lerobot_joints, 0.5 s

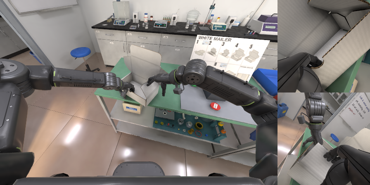R joints 69 54 -63 124 73 -60 17, 467 -91 925, 10 14 -99, 61 77 17, 81, tips 13 -10 103, 18 88 105, 4 87 105, -11 90 102, -23 86 87. L joints 101 36 -120 106 61 -34 49, 531 64 813, 3 -2 -100, -77 64 -3, 66, tips 12 0 105, 18 -78 105, 3 -79 105, -10 -79 102, -23 -79 90. Torso joints 607. Base. Head 0 48. Camera 127 -1 1276, 67 0 -74, 0 -100 0
{"right_j1.pos": 69.1, "right_j2.pos": 54.3, "right_j3.pos": -62.8, "right_j4.pos": 124.4, "right_j5.pos": 73.1, "right_j6.pos": -59.6, "right_j7.pos": 17.0, "right_grip.pos": 100, "right_thumb_x.pos": 13.0, "right_thumb_y.pos": -10.4, "right_thumb_z.pos": 103.3, "right_index_x.pos": 17.8, "right_index_y.pos": 87.7, "right_index_z.pos": 104.7, "right_middle_x.pos": 3.7, "right_middle_y.pos": 87.5, "right_middle_z.pos": 105.4, "right_ring_x.pos": -10.7, "right_ring_y.pos": 89.8, "right_ring_z.pos": 102.2, "right_little_x.pos": -23.2, "right_little_y.pos": 86.1, "right_little_z.pos": 86.7, "left_j1.pos": 101.3, "left_j2.pos": 36.4, "left_j3.pos": -119.6, "left_j4.pos": 106.5, "left_j5.pos": 61.2, "left_j6.pos": -34.4, "left_j7.pos": 48.9, "left_grip.pos": 81, "left_thumb_x.pos": 12.4, "left_thumb_y.pos": -0.2, "left_thumb_z.pos": 104.7, "left_index_x.pos": 17.6, "left_index_y.pos": -78.3, "left_index_z.pos": 105.4, "left_middle_x.pos": 3.3, "left_middle_y.pos": -78.7, "left_middle_z.pos": 105.1, "left_ring_x.pos": -10.4, "left_ring_y.pos": -79.0, "left_ring_z.pos": 102.0, "left_little_x.pos": -23.2, "left_little_y.pos": -78.6, "left_little_z.pos": 90.4, "t1.pos": 607.4, "forward.pos": 0.0, "left.pos": 0.0, "turn_left.pos": 0.0, "pan.pos": -0.1, "tilt.pos": 48.1}

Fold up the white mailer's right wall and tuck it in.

{"right_j1.pos": 69.8, "right_j2.pos": 50.6, "right_j3.pos": -64.3, "right_j4.pos": 121.5, "right_j5.pos": 71.4, "right_j6.pos": -61.6, "right_j7.pos": 17.3, "right_grip.pos": 100, "right_thumb_x.pos": 13.0, "right_thumb_y.pos": -10.6, "right_thumb_z.pos": 103.8, "right_index_x.pos": 17.7, "right_index_y.pos": 89.1, "right_index_z.pos": 103.9, "right_middle_x.pos": 3.4, "right_middle_y.pos": 93.2, "right_middle_z.pos": 104.1, "right_ring_x.pos": -10.7, "right_ring_y.pos": 89.4, "right_ring_z.pos": 102.3, "right_little_x.pos": -23.4, "right_little_y.pos": 87.4, "right_little_z.pos": 86.1, "left_j1.pos": 100.9, "left_j2.pos": 34.9, "left_j3.pos": -120.6, "left_j4.pos": 104.6, "left_j5.pos": 64.2, "left_j6.pos": -34.2, "left_j7.pos": 46.8, "left_grip.pos": 87, "left_thumb_x.pos": 12.4, "left_thumb_y.pos": -0.3, "left_thumb_z.pos": 104.7, "left_index_x.pos": 17.6, "left_index_y.pos": -78.1, "left_index_z.pos": 105.5, "left_middle_x.pos": 2.4, "left_middle_y.pos": -88.3, "left_middle_z.pos": 106.6, "left_ring_x.pos": -10.4, "left_ring_y.pos": -79.1, "left_ring_z.pos": 101.7, "left_little_x.pos": -23.4, "left_little_y.pos": -79.9, "left_little_z.pos": 90.3, "t1.pos": 606.6, "forward.pos": 0.1, "left.pos": 0.0, "turn_left.pos": 0.0, "pan.pos": -0.2, "tilt.pos": 48.1}
